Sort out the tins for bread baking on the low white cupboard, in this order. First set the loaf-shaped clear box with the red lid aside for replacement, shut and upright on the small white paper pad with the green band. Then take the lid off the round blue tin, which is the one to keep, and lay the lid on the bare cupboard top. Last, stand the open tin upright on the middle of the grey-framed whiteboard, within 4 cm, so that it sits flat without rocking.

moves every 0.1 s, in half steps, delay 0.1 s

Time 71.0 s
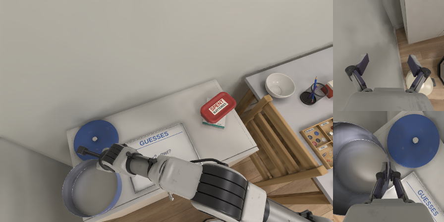C563 R436692291452587512521499598005e526605259 L430690154458567561590539519096e487589091

hold
hold
R521496511497498501500
R543496526497496501500
R566496541497494501500
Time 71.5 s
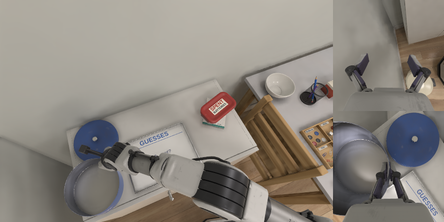C563 R438692293451587511520499598005e527604260 L430690154458567561590539519096e487589090

R584498550497492501500
R590498556497492501500
R592498557497492501500
R590500556498492499500
R593500555497492498500
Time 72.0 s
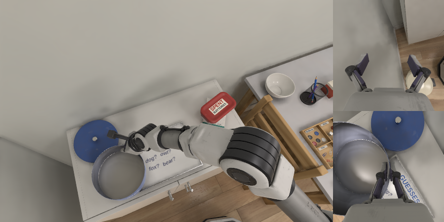C563 R457692305450586507513500599005e541595275 L430690154458567561590539519096e487589090

R592500557497492498500
R592498557498492499500
R587498554498492499500
R583500549497494501500
R567500539498496499500
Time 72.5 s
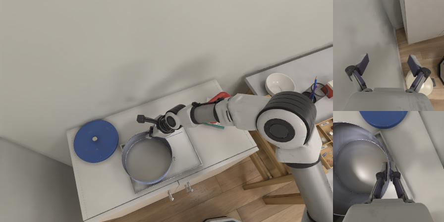C563 R483693321450586502503500600005e563593294 L430690154458567561590539519096e487589090

R549498528498496499500
R530498516
R520496510
hold
hold
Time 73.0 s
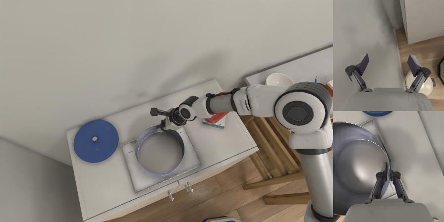C563 R492693327450586500501500600005e576595303 L430690154458567561590539519096e487589091

hold
hold
hold
R505494496
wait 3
R508510495498500499500
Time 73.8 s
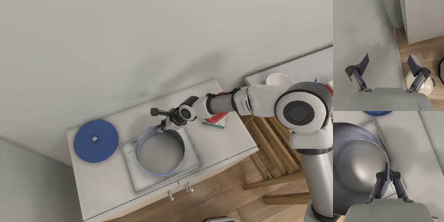C563 R493693327450587500501500600005e576595303 L430690154458567561590539519096e487589091

R510524495501500498500
R508526495
R505520496501500498529
R505510496
hold
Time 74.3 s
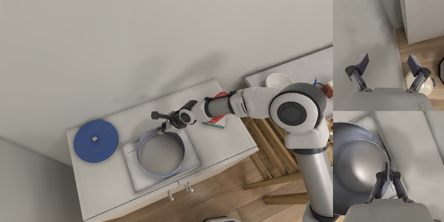C563 R493699327451587502501498600005e573597303 L430690154458567561590539519096e487589091

hold
hold
hold
hold
hold
R504476498
